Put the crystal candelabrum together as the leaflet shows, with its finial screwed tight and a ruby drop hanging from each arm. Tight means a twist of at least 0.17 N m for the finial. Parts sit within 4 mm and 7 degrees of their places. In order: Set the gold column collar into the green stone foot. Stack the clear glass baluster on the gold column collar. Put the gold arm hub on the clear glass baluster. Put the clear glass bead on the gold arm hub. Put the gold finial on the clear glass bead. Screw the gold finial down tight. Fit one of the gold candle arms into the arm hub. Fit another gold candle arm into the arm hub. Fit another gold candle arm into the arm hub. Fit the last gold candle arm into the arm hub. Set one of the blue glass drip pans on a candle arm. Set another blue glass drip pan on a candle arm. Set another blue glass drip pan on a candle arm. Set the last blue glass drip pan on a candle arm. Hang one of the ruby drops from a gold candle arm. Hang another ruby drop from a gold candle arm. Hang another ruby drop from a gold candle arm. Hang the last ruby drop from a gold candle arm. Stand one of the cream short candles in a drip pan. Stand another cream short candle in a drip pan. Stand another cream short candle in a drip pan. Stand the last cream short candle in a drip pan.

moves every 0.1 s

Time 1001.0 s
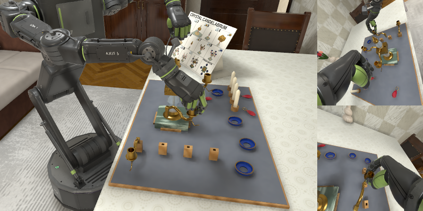C533 R528609410515597517585496448014t512533624i523559624m506565625r490543556l478542551e425570434 L518585494498600500461499592000t521456580i517452624m506457574r490460566l478461560e511535593

R496498501500503500500 L496500499497500498500
R494496501501505500500 L493500498495499497500
R493494500501508500500 L491500496494498496500
R493492500501510500500 L490500494492498496500
R492491500501511501500 L489500493490499495500
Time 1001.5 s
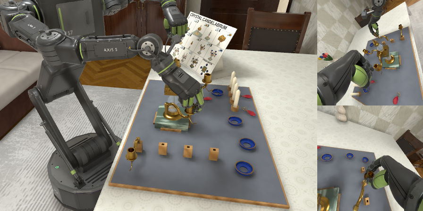C533 R526606411517597516579496438014t512533624i523559624m506565625r490543556l478542551e422569431 L515584491504599490460511591000t521456580i517452624m506457574r490460566l478461560e511536594

R492491501501511501500 L488500494490499494500
R492491501501511500500 L488501494490498494500
R492491501501511500500 L488502493490498495500
R492491501502511501500 L489502493490498495500
R492491501502511501500 L490502493489498494500
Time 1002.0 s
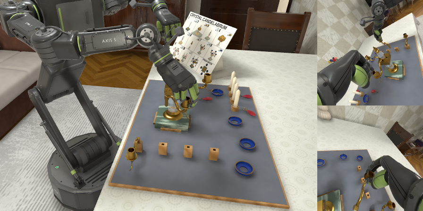C533 R522601411519597514564498423014t512533624i523559624m506565625r490543556l478542551e420567429 L510584487514595472459531586000t521456580i517452624m506457574r490460566l478461560e512540595

R492491502501512501500 L490502493489498494500
R492492502501512501500 L491503493490499494500
R492493503501511500500 L493504493490499494500
R492495503501511500500 L494505492490498494500e505507492
R493496503501511501500 L495506492490498494500
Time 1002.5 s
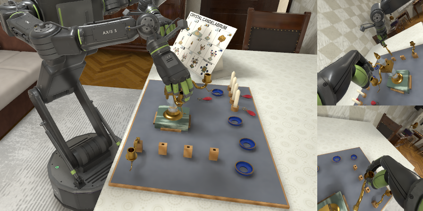C533 R519597412522597512546500411014t512533624i523559624m506565625r490543556l478542551e420564429 L507585483525586455461552576000t521456580i517452624m506457574r490460566l478461560e514545593

R494496504501511501500 L495507492490498494500
R494496505502511501500e505490505 L497507492489498494500
R493497505502512501500 L497507491489499494500
R493497505501512500500 L496507491490499494500
R493498505501511500500 L496507491490498494500
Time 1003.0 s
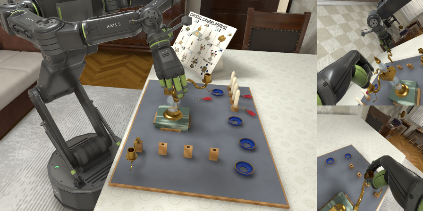C533 R516595414523597509525503403014t512533624i523559624m506565625r490543556l478542551e422562431 L506588478535572441465569563000t521456580i517452624m506457574r490460566l478461560e518554586

R493497505501511501500 L496507490490498494500
R493497506501511501500 L497507490490498494500
R493497506501511501500 L498508490490498494500e504513483
R494498507501511500500 L497508491489499494500
R494499508501511500500 L497508491490499494500
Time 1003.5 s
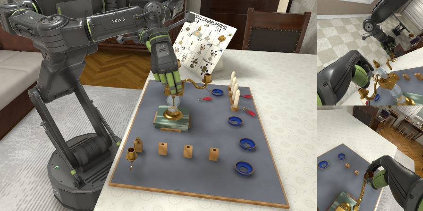C533 R513594417524597506505505400014t512533624i523559624m506565625r490543556l478542551e425560434 L506590472544556429471583548000t521456580i517452624m506457574r490460566l478461560e520563576

R495501509502510501500 L497508492491498495500
R497501509501508501500 L497506493492498496500
R497501506501506500500 L497504496494499497500
R497501504501504500500 L498503498496500498500e500500494
hold
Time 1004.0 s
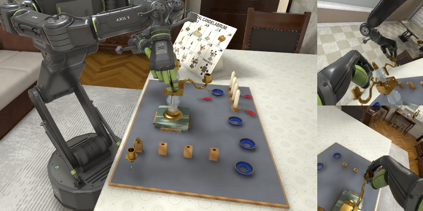C533 R512594421524597505491507401014t512533624i523559624m506565625r490543556l478542551e428560437 L505593469549543424476590536000t521456580i517452624m506457574r490460566l478461560e520570570

hold
hold
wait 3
L498500499
R497500499
hold
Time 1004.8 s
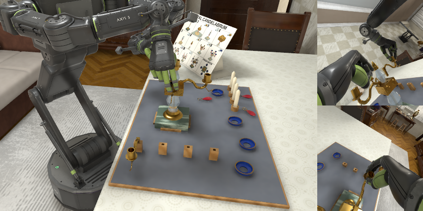C533 R512594421524597505491507401014t512533624i523559624m506565625r490543556l478542551e428560437 L505592469549543424476590536000t521456580i517452624m506457574r490460566l478461560e520570569

hold
hold
R498500501
R498501502
R498501502
R498502503e500494501
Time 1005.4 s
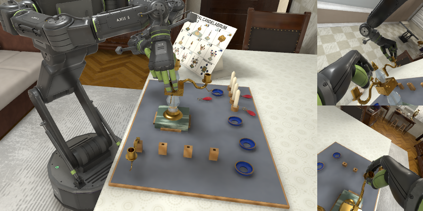C533 R512594421524597505491507401014t512533624i523559624m506565625r490543556l478542551e428561437 L505592469549543424476590536000t521456580i517452624m506457574r490460566l478461560e520570569

R499502504499499500500t505527489i498487495m500484493
R499502504
R499502505
R499502504
hold
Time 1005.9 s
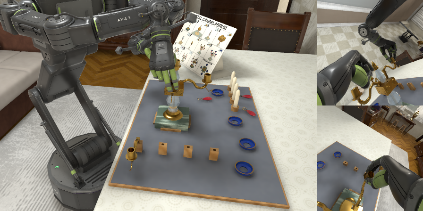C533 R512595424524597504492506401014t513533624i524559624m507565625r490543556l478542551e428560437 L505593469549543424476590536000t521456580i517452624m506457574r490460566l478461560e520570569

R498501501
hold
hold
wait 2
L498501499500498499500
L497501497501497499500
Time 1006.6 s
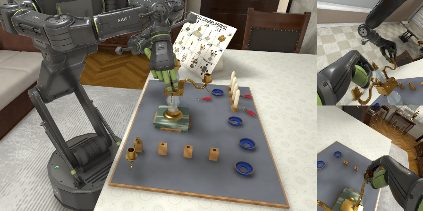C533 R512595424524597504491506401014t513533624i524559624m507565625r490543556l478542551e428561437 L505592469550543424476590535000t521456580i517452624m506457574r490460566l478461560e520570568

L497501494502495499500
L496501492502492498500
L495501491503490498500
L494502489504489498500
L495502488504489498500
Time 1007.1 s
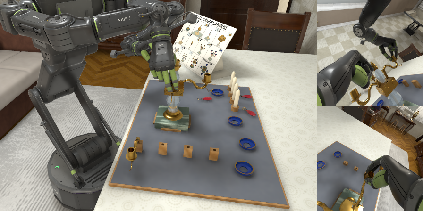C533 R512595424524597504491506401014t513533624i524559624m507565625r490543556l478542551e428561437 L504593465561545435473589536000t521456580i517452624m506457574r490460566l478461560e518573556

L495502488504488498500e493501466
L495501489504488497500
L495501489504489497500
L496502489503489498500e490508474
L498502489503488498500e489513477
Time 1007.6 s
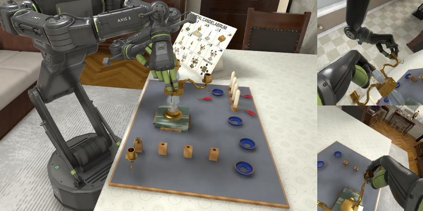C533 R512595424524597504491506401014t513533624i524559624m507565625r490543556l478542551e428561437 L502593459575546452469588536000t521456580i517452624m506457574r490460566l478461560e513577540

L499501489504488498500e488516480
L500500489504489498500e487515482
L501501489503489497500e487514483
L502501489503489497500e486515483
L502502489503489497500e484519485
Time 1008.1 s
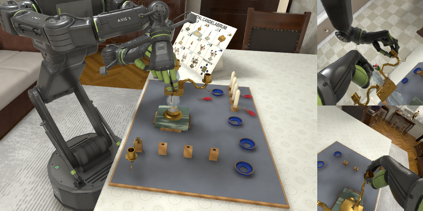C533 R512596424524597504492506401014t513533624i524559624m507565625r490543556l478542551e428561437 L504594454585545473465587535000t521456580i517452624m506457574r490460566l478461560e506586530

L503501490503489498500e483521487
L503500491503490498500e483517488
L502501493503491498500e485512489
L501501495502494498500e490507491
L500502497501497499500
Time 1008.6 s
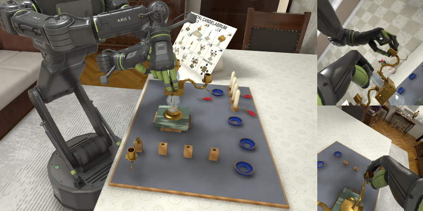C533 R512596424524597504492506401014t513533624i524559624m507565625r490543556l478542551e428561437 L505594450590543491462586533000t521456580i517452624m506457574r490460566l478461560e497596524

hold
Le499500499
hold
hold
hold
hold
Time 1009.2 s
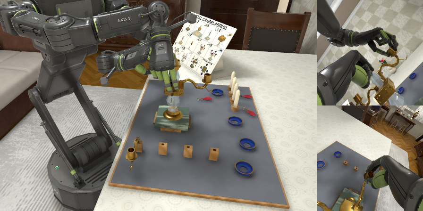C533 R512595424524597504492506401014t513533624i524559624m507565625r490543556l478542551e428561437 L505594449590543492462586533000t521456580i517452624m506457574r490460566l478461560e496597523

hold
L500500501
hold
L499500501
L499500501
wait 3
R499501501500500501500
hold
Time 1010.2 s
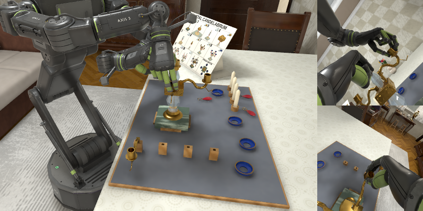C533 R512596424523597504491506401014t513533624i524559624m507565625r490543556l478542551e428561437 L506594450590543492462586533000t521456580i517452624m506457574r490460566l478461560e497597524

R500502501
R500502501
R499502501
R499502502
R499503501
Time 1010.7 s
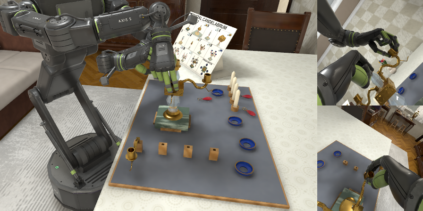C533 R512596424523597504491506401014t513533624i524559624m507565625r490543556l478542551e429561438 L506594450590543492462586533000t521456580i517452624m506457574r490460566l478461560e497597524

R499503501
R498502501
Rt505528488
hold
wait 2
R499501501
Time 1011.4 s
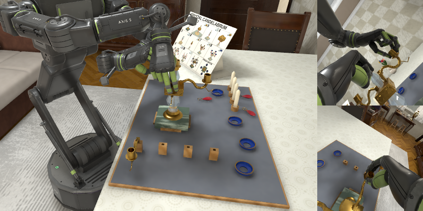C533 R512597424523597504491506401014t513533624i524559624m507565625r490543556l478542551e428562438 L506594450590543492462586533000t521456580i517452624m506457574r490460566l478461560e497597524

R499502501
hold
R499502501
R499502501
hold
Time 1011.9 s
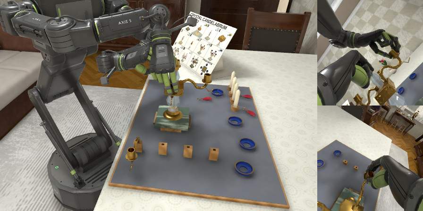C533 R512598424523597504491506401014t513533624i524559624m507565625r490543556l478542551e428562438 L506594449590543492462586533000t521456580i517452624m506457574r490460566l478461560e497597524

R499501501
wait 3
L500501500
R498500501 L502501500e498503501
L504502499
L506504499e499505503
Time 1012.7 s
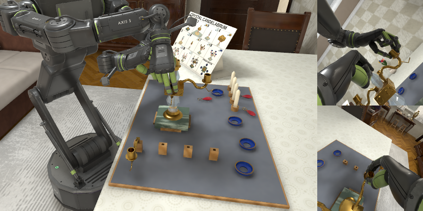C533 R512598424523597504492506401014t513533624i524559624m507565625r490543556l478542551e428562437 L507594449590543492462586533000t521456580i517452624m506457574r490460566l478461560e496598524

L508504499
L510504499e500505504
L510504499
L509504500e500505504
L508504500
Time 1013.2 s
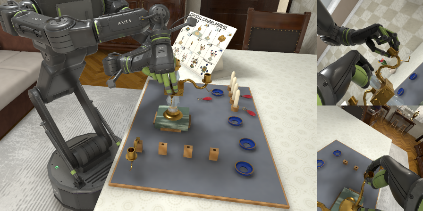C533 R512598424523597504491506401014t513533624i524559624m507565625r490543556l478542551e428562437 L512596448590543492462586533000t521456580i517452624m506457574r490460566l478461560e496602527

L507505501
L504504501
L502504501
hold
hold
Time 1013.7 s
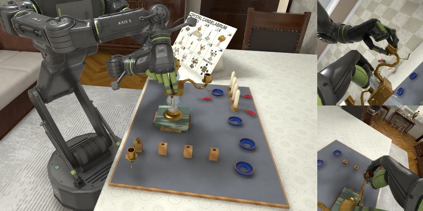C533 R512598424523597504491506401014t513533624i524559624m507565625r490543556l478542551e428562437 L514598448590543492462586533000t521456580i517452624m506457574r490460566l478461560e496603528

hold
hold
L499500500
R500500501
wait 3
L499502501
L498502501
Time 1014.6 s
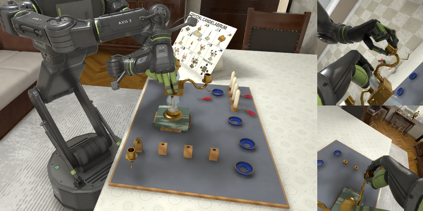C533 R512598424523597504491506401014t513533624i524559624m507565625r490543556l478542551e428562438 L514598448590543491462586533000t521456580i517452624m506457574r490460566l478461560e496603528

L498503501
L498504500
L499504500
L500503501
R499501502 L500503501
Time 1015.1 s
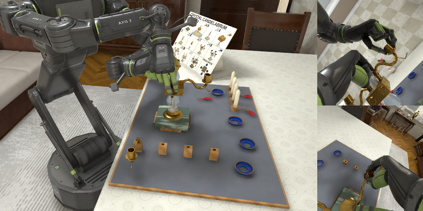C533 R512598424523597504492506401014t513533624i524559624m507565625r490543556l478542551e428562438 L514599448590543491462586533000t521456580i517452624m506457574r490460566l478461560e495604528

R499502502 L500504500i499497501
L500504500
L500503501i500498501
R500502501
L500502502i500502500
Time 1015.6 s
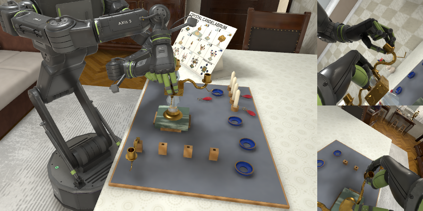C533 R512598424523597504491506401014t513533624i524559624m507565625r490543556l478542551e429562438 L514600448590543492462586533000t521456580i517447626m506457574r490460566l478461560e495604528

R499502502 Li501505498
Li501509497
Li502511497
Rt505527489i497487495m499483492 Li501508497
hold
